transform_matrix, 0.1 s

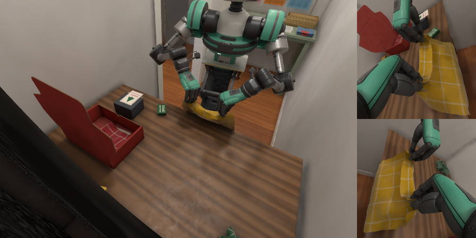R 504 -65 160, 4 4 -100, 56 83 5, 0, tips 15 37 126, 22 51 126, 4 50 127, -13 47 122, -28 49 109. L 529 89 161, 2 -5 -100, -26 96 -5, 0, tips 15 -36 125, 21 -50 126, 4 -48 126, -12 -47 122, -28 -48 109. Base. Camera 1167 98 694, -67 -23 -70, -36 93 4
right matrix: -0.829 0.558 0.038 0.504 0.559 0.828 0.041 -0.065 -0.009 0.055 -0.998 0.160; gripper: 0.000; thumb: 0.015 0.037 0.126; index: 0.022 0.051 0.126; middle: 0.004 0.050 0.127; ring: -0.013 0.047 0.122; little: -0.028 0.049 0.109
left matrix: -0.966 -0.259 0.022 0.529 -0.259 0.965 -0.049 0.089 -0.008 -0.053 -0.999 0.161; gripper: 0.000; thumb: 0.015 -0.036 0.125; index: 0.021 -0.050 0.126; middle: 0.004 -0.048 0.126; ring: -0.012 -0.047 0.122; little: -0.028 -0.048 0.109
base: 0.000 0.000 0.000

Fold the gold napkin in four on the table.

right matrix: -0.829 0.558 0.036 0.506 0.559 0.828 0.040 -0.065 -0.007 0.053 -0.999 0.160; thumb: 0.016 0.053 0.121; index: 0.021 0.044 0.123; middle: 0.005 0.044 0.125; ring: -0.013 0.048 0.122; little: -0.028 0.048 0.109
left matrix: -0.966 -0.258 0.020 0.531 -0.259 0.965 -0.049 0.090 -0.006 -0.053 -0.999 0.160; thumb: 0.016 -0.049 0.121; index: 0.020 -0.043 0.123; middle: 0.005 -0.044 0.124
base: 0.032 -0.005 0.000
